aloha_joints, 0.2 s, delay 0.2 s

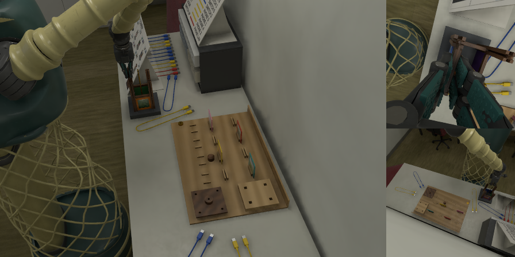R joints 120 1 51 126 -88 -38 31, 449 151 1048, 1 12 -99, 99 -10 0, 8. Torso joints 837. Base. Camera 367 -1327 2068, 17 70 -70, 96 -29 -5
[2.087, 0.017, 0.898, 2.197, -1.535, -0.656, 0.543, 0.07, 0.837, 0.000, 0.000, 0.000]

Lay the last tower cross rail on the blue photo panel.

[2.078, 0.011, 0.883, 2.192, -1.553, -0.645, 0.543, 0.00, 0.837, 0.000, 0.000, 0.000]
